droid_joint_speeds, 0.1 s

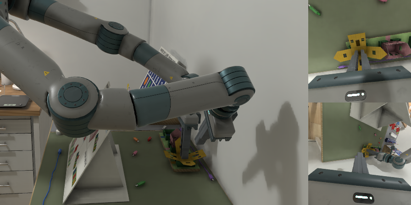R joints 52 38 -32 63 -90 98 -172, 689 -318 1022, -4 65 -76, -5 76 65, 0. L joints 73 -8 -107 32 -87 67 -140, 726 -34 844, 0 0 -100, 3 100 0, 11. Torso joints 851. Base. Camera 393 -1230 1412, 17 94 -29, 99 -16 5

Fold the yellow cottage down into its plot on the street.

[0.00, 0.00, 0.00, 0.00, 0.00, 0.00, 0.00, 1.00, -0.03, -0.03, 0.00, -0.09, 0.00, -0.01, -0.05, 0.91, -0.001, 0.000, 0.000, 0.00]
